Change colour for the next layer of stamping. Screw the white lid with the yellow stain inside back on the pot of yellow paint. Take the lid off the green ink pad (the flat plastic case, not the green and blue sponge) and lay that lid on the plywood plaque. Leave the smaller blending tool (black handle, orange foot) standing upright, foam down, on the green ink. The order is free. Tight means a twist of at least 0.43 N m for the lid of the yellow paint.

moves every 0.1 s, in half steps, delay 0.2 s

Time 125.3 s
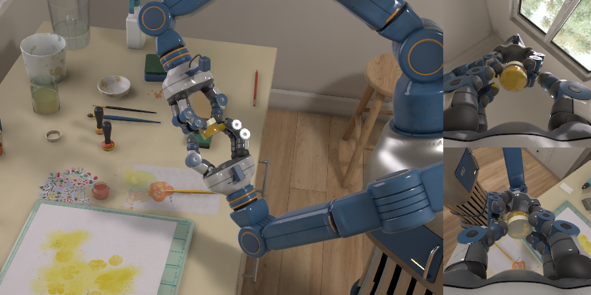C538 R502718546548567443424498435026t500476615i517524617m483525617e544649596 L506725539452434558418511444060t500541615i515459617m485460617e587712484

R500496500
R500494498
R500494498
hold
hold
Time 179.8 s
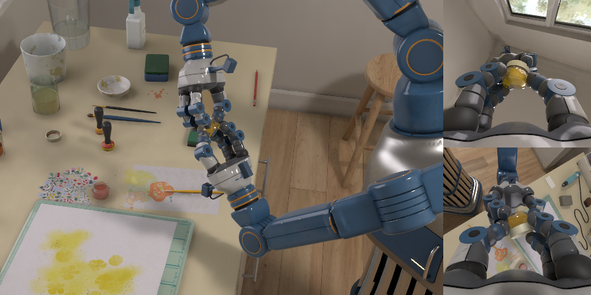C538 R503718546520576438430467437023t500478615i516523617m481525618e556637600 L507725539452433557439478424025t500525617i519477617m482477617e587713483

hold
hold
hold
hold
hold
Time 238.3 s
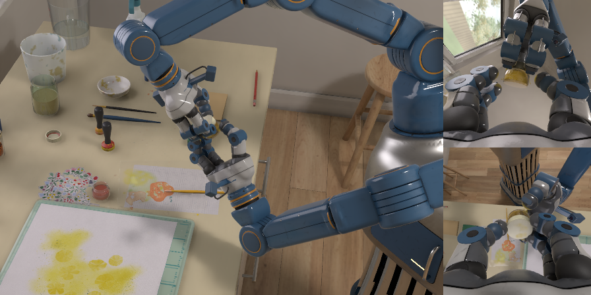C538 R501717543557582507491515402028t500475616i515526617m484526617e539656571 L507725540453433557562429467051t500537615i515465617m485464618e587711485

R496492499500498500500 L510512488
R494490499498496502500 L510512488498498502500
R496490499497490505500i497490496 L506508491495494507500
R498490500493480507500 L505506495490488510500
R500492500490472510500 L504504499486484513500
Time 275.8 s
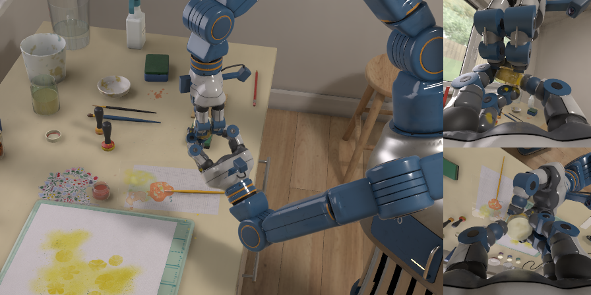C538 R501715542499600500528501404027t500475616i515525617m485525617e559630585 L504725541450439562585478548013t500515611i518465621m483493610e586707485

Rt502519489
Rt502519489
R502496500500506498500t502519489
R502496500500512498500t502519489
R502498500500516500500t502519489
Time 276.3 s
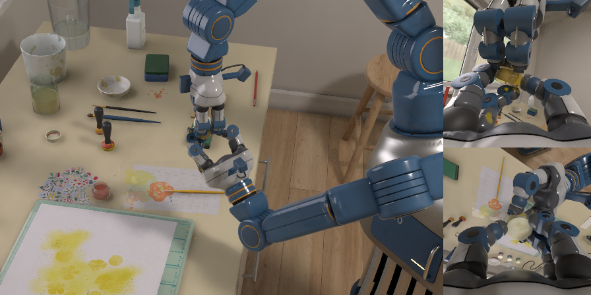C538 R501715542499600500528501404027t500475616i515525617m485525617e559630585 L504725541450439562585478548013t500515611i518465621m483493610e586707485

R500498500500516500500t502519489
R500498500500514500500t502519489
Rt502519489
Rt502519489
Rt502519489m504483492
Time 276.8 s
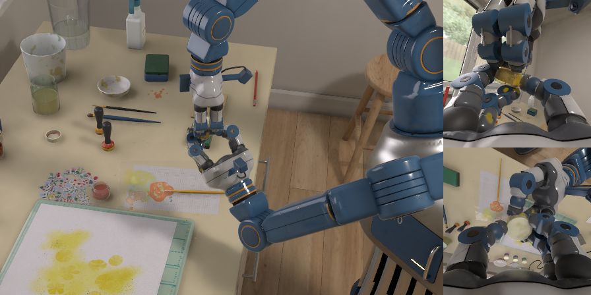C538 R501715542499600501518501402027t500475616i515525617m486526617e559630584 L504725541450439562585478547012t500514611i517465622m483493610e586707485

Rt502519489
Rt502519489m503483492
Rt502519489
Rt502519489
Rt502519489
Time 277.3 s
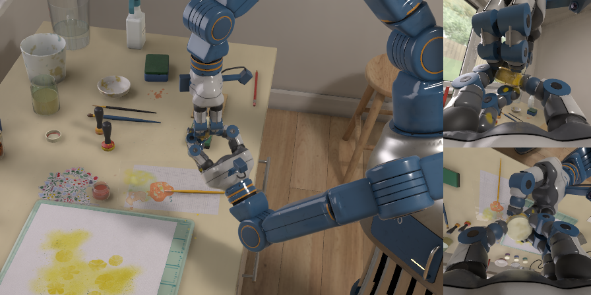C538 R501715542499600501517501402027t500475616i515525617m486526617e559630584 L504725541450439562585478547012t500514611i517465622m483493610e586707485

Rt502519489
Rt502519489
Rt502519489
Rt502519489i487481487
Rt502519489
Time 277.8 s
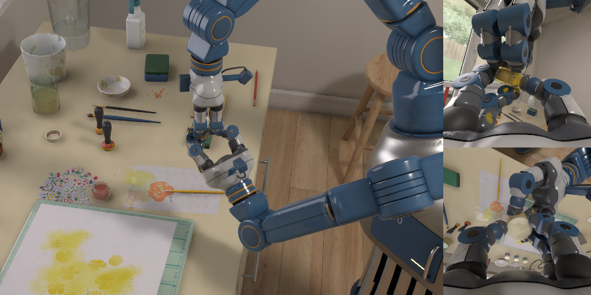C538 R501715542499600501517501402027t500475616i515525617m485526617e559630584 L504725541450439562585478547012t500514611i517465622m483493610e586707485

Rt502519489
Rt502519489m502483492
Rt502519489
Rt502519489
Rt502519489
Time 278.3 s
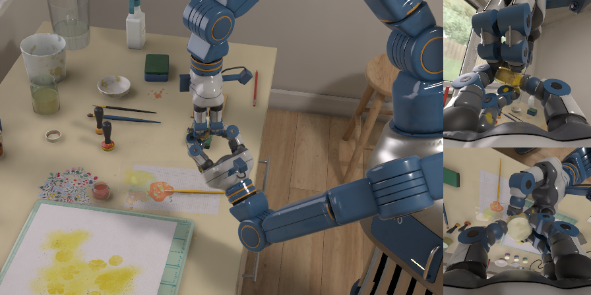C538 R501715542499600501517501402027t500475616i515525617m485526617e559630584 L504725541450439562585478547012t500514611i517465622m483493610e586707485

Rt502519489
Rt502519489
Rt502519489
Rt502519489
Rt502519489
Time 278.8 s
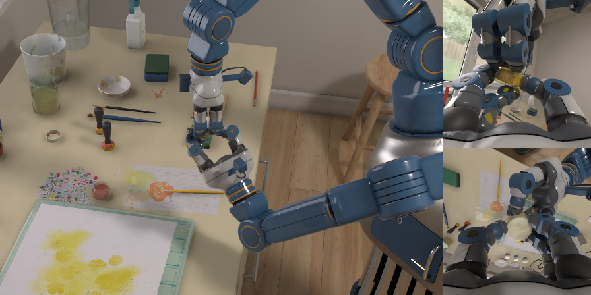C538 R501715542499600501517501402027t500475616i515525617m485526617e559630584 L504725541450439562585478547012t500514611i517465622m483493610e586707485

R502496502498494498500t502519489
R502496502500478498500t502519489
R503496504500468500500t502519489
R502498502500466500500t502519489
R504496501500466498500t502519490i489481488m505485493 Li495532485
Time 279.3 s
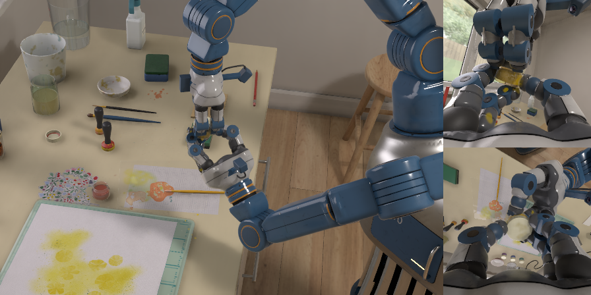C538 R501715542499600500526501403027t500475616i514525617m484525617e559630585 L504725541450439562585478547012t500514611i518465622m483493610e586707485

R505496503500466498500t502519489m507486493
R503498504500464500500t502519490i492480488 Lt500489493i494531485m501501500
R504498501500464500500t502519489i494480488m510487494
R502498502500474498500t501519489
R502498502500488498500t501519489m511488495 Lt500489494i492528488m501499501
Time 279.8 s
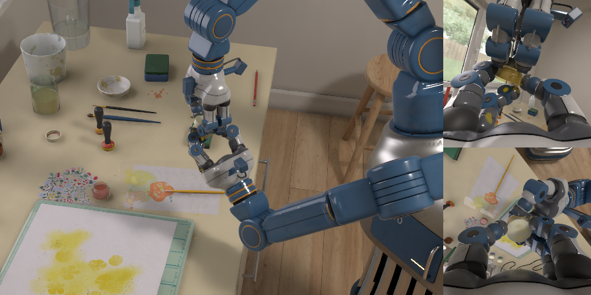C538 R502715542499600500556500417027t500475616i509526617m479523616e559630586 L504725542449439561585478548012t500515612i522467621m484493610e586707485

Rt501519489i496480488m512488495 Lt500487492i491529487m501500500
R502498500 Lt500491495i491526490m500497502
Lt500493496i490522492m500495503
Lt500494497
Li490521493m500496503
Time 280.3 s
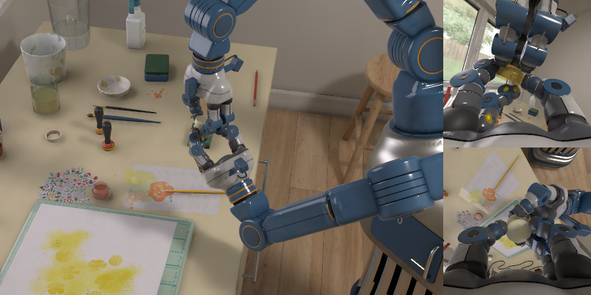C538 R502714542499600499566500425027t500475616i509526617m479523616e559630587 L504725542449439561585478549012t500516613i525469620m485494610e586707485

Lt500494497i491519493m500497502
Rt501519489i497480488m512487494 Li491519493
Lt500491495i493521492m501500500
Lt500493496i493519493m500498500
Lt500502499i493510496m500490503
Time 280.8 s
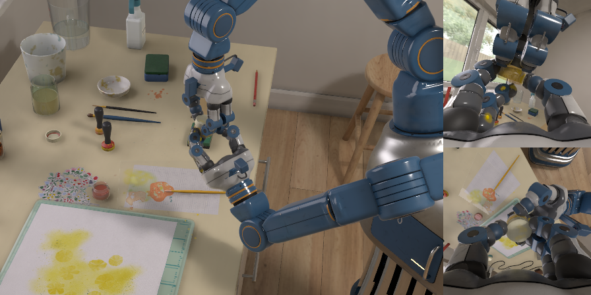C538 R502714542499600499566500425027t500475616i510526617m480524616e559630587 L504725541449439561585478549017t500519615i523470620m484489614e586707485

Lt500511501i493501498m500482504
Lt500513501i494497498m500482504
Lt500512500i494496498
Lt500508500i494495499
Lt500503500m500496500
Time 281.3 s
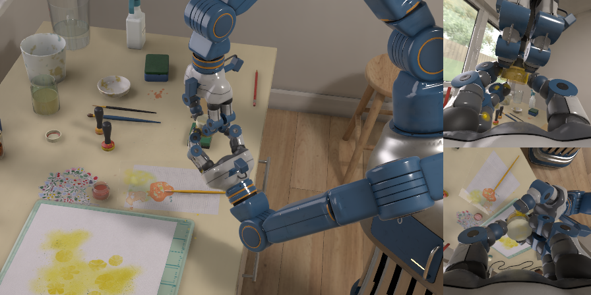C538 R502714542500600500566500425027t500475616i513525617m482524617e559630587 L504725541449439561585478549031t500527616i520472618m485476617e586707485

Li496497499
R500500502500490500500 Lt500499500i499500500
R500500502500474500500m510486493 Li501501500
R502500502500466500500
R502498500500464502500
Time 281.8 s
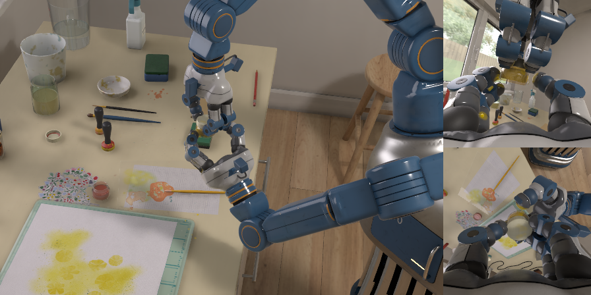C538 R502714542500600499568500427027t500475616i514525616m483524617e559631587 L504725541450439561585478548044t500534616i514467617m485469618e586707485

R502498500500464502500
R502498502500464500500t500516492i493485492m510489495
R502498502500474500500t500514493i493486492m511491495
R502498500500488500500t500515492i501488496m502489495
Rm501489495
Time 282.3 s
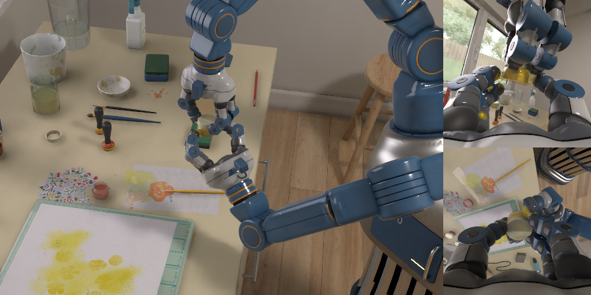C538 R503714542499600500588500453027t500475616i514525616m483524617e559631588 L504725541450439561585478548043t500533616i515468617m485468618e586707485

hold
Lt500499500
hold
hold
Rt500515492i500487494m503488495 Lt500498500
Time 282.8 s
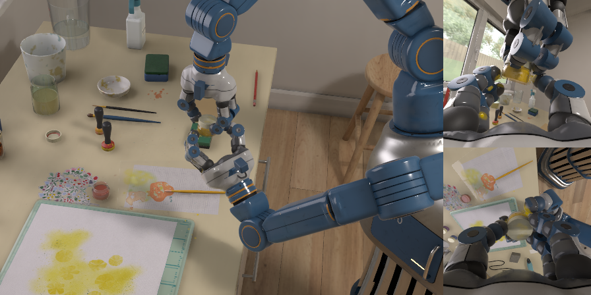C538 R503714542499600499591500458027t500476616i515525617m482525617e559631588 L504725542450439561585478548043t500534616i515468617m485468618e586707485

Rt500517491i500486493m503487494
Rt500518489i500484492m503486493
Rt500520488i499483492m503484492
hold
Lt500498499
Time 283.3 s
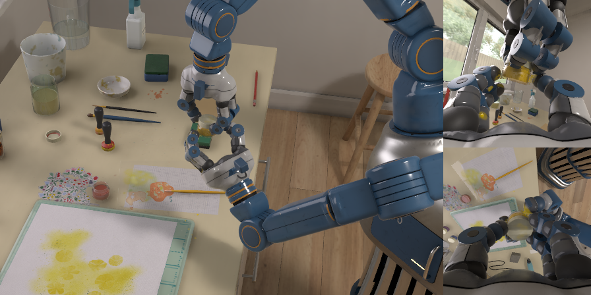C538 R503714542499600499591500458026t500476616i516525617m482525617e559631588 L504725542450439561585479549043t500534616i515468617m485468618e586707485

hold
hold
hold
R500500502
Lt500498500
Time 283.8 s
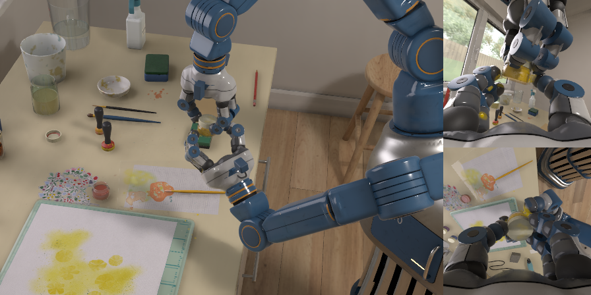C538 R503714542499600499591500458026t500477615i516525617m482524617e559631588 L504725542450439561585479549043t500533616i515468617m485468618e586707485

hold
hold
hold
hold
Lt500498499
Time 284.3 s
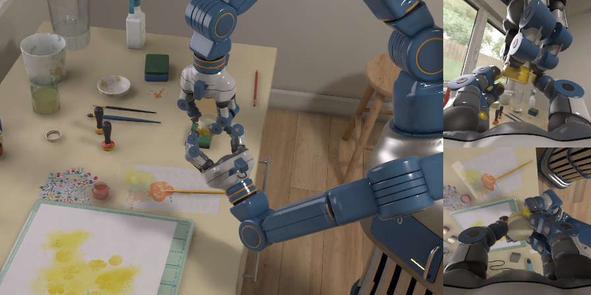C538 R503714542499600499591500458026t500477615i516525617m482524617e559631588 L504725542450439561585479549043t500533616i515468617m485468618e586707485

hold
Lt500496500i500502501m500503500
R500500502500502500500 L500498498498500502500t500497499i500501500m500502499
R502500502500504500500 L500498498497500505500t500493498i500505499m500506498
R502502502500506500500 L500498498495500507500t500487495i500510497m500510497
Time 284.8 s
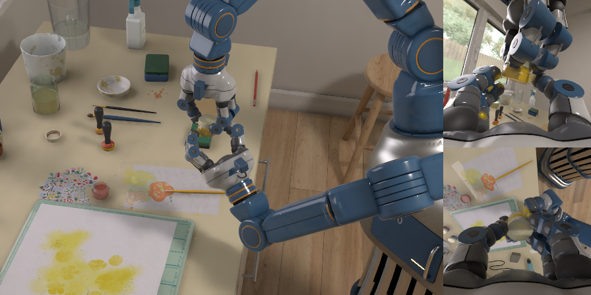C538 R503714542499600499591500458026t500477615i516525617m482524617e559631588 L504725542450439561585479549042t500533616i515468617m485469618e586707485

R502500502500508500500 L500498498493500507500t500487495i500510497m500510497
R500500502500506500500 L499498496494500509500t500491497m500507498
R500500502500504500500 L499498496494500509500t500505502i499500501m500495502
L499500496493500507500t500506503
Lt500507503
